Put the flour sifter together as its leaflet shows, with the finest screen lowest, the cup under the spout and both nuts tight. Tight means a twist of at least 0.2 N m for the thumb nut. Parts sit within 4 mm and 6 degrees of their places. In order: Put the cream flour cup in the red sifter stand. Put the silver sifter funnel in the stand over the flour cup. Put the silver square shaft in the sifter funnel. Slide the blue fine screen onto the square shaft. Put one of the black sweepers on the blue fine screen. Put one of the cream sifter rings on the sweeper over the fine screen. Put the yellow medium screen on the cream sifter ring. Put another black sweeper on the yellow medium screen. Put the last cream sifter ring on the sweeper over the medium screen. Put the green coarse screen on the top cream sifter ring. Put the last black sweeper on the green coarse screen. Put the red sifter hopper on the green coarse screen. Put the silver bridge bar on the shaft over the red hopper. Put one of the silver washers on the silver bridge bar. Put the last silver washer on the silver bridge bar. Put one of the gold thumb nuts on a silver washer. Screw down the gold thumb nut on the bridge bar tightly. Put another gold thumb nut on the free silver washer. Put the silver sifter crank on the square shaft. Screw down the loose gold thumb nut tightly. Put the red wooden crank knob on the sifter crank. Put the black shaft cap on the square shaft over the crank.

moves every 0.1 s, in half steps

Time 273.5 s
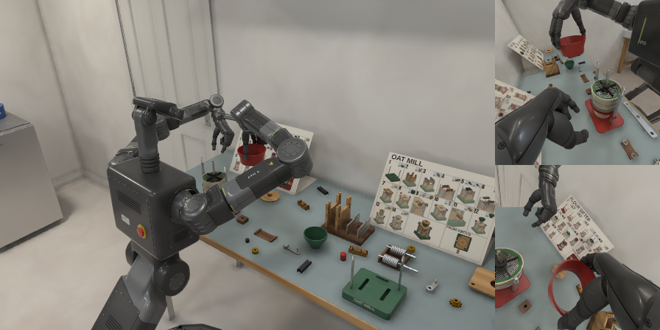C527 R492672610499600499535501594096t517483621i521609622m504604625r487601622l472601604e527638520 L455694664468588465427500568023t515480625i515427626m507456574r490460566l479461560e392661658

R433476516500500502500
R432484518
R430492519
R430496521
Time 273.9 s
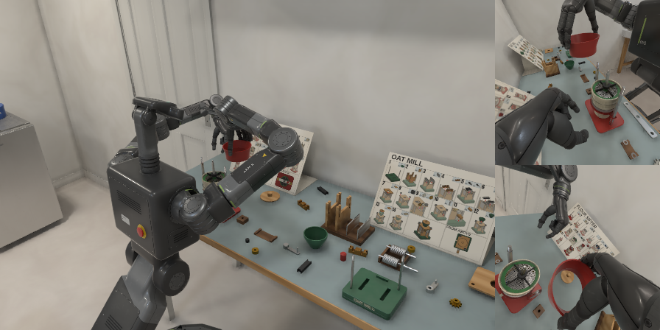C527 R478670614499600498535502594096t517484621i521609622m504604626r487601622l472601604e522633530 L455694664468588465427501568023t515480625i515427626m507456574r490460566l479461560e392661658

R432498522
R430500519t496510502i500489504
R430500519
R432498520
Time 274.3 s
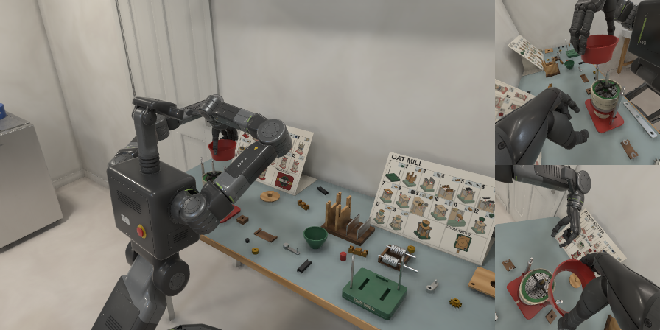C527 R463670619499600498535502594096t516483621i521610622m504604626r487601622l472601604e514629540 L455694664468588465427501568023t515480625i515427626m507456574r490460566l479461560e392661658

R438500521
R449506516
R462512512
R476512508
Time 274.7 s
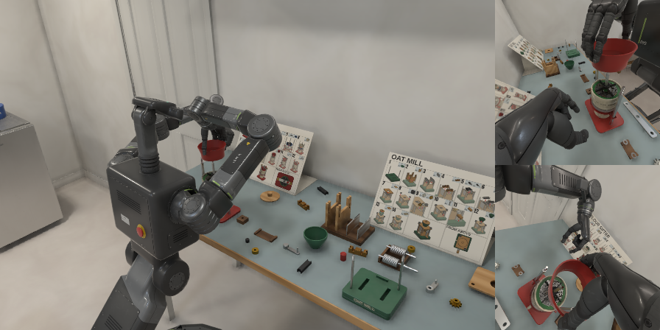C527 R453672622499600498535502594096t516483621i521610622m504604626r487601622l472601604e507628547 L455694664468588465427501568023t515480625i515427626m507456574r490460566l479461560e392661658

R487508504e488496510
R494502501
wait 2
R501498496
hold
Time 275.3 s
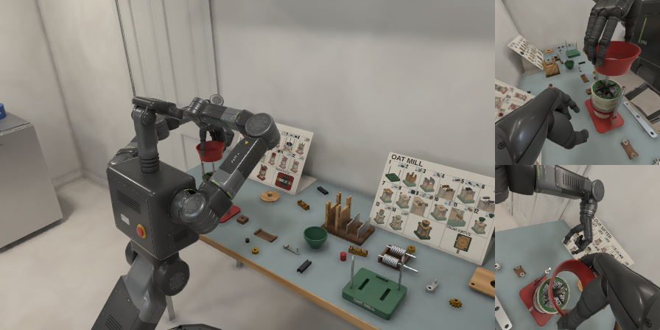C527 R452673623499600499535502594096t516483621i521610622m504604626r487601622l472601604e505627548 L455694664468588465427501568023t515480625i515427626m507456574r490460566l479461560e392661658

R501500496
R501506496
R501514496
R503522496
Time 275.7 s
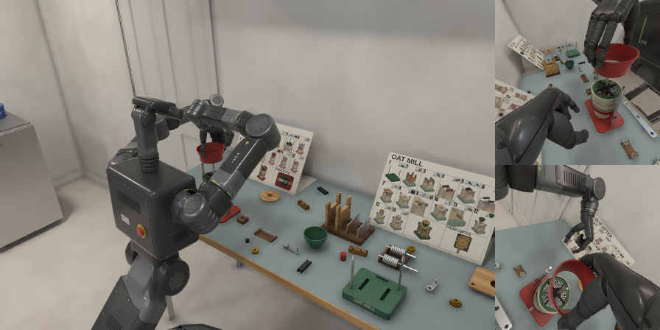C527 R452675623499600499535502594096t516483621i521610622m504604626r487601622l472601604e506628549 L455694664468588465426501568023t515480625i515427626m507456574r490460566l479461560e392661658

R503528496502500502500
R503532496
R503536496
R501538496
